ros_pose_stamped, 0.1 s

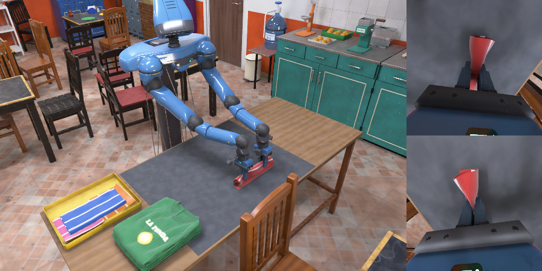R 746 -107 837, 12 0 -99, -99 0 -12, 9. L 746 54 837, 12 0 -99, 99 0 12, 20. Base. Camera 1590 -1090 1981, -64 53 -56, 66 75 -3
right_pose: {position: {x: 0.7461, y: -0.1068, z: 0.8373}, orientation: {x: -0.705, y: 0.707, z: -0.042, w: 0.041}}
right_gripper: {position: 0.0086}
left_pose: {position: {x: 0.7460, y: 0.0544, z: 0.8371}, orientation: {x: 0.707, y: 0.704, z: 0.041, w: 0.043}}
left_gripper: {position: 0.0197}
base: {forward: 0.0000, left: 0.0000, turn_left: 0.000}

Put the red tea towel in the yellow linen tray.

right_pose: {position: {x: 0.7464, y: -0.1067, z: 0.8368}, orientation: {x: -0.705, y: 0.707, z: -0.043, w: 0.041}}
right_gripper: {position: 0.0068}
left_pose: {position: {x: 0.7457, y: 0.0544, z: 0.8371}, orientation: {x: 0.707, y: 0.704, z: 0.042, w: 0.043}}
left_gripper: {position: 0.0150}
base: {forward: 0.0002, left: 0.0000, turn_left: 0.000}
